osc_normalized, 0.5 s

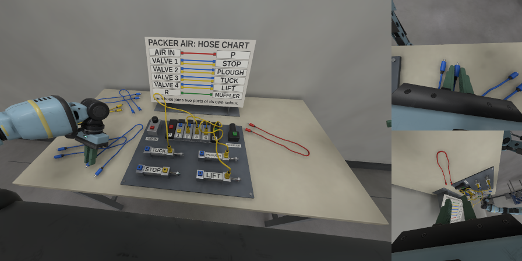R 464 -519 251, 26 70 -67, -94 34 0, 25. L 379 446 47, -61 19 -76, 30 95 0, 12. Base. Head 5 50. Camera 176 7 520, 64 6 -76, 9 -100 0

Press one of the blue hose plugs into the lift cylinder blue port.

[0.000, 0.000, 0.000, 0.000, 0.000, 0.000, 0.54, 0.176, 0.058, 0.542, -0.137, -0.465, 0.012, 1.00, 0.000, 0.000, 0.000, 0.000, 0.000]
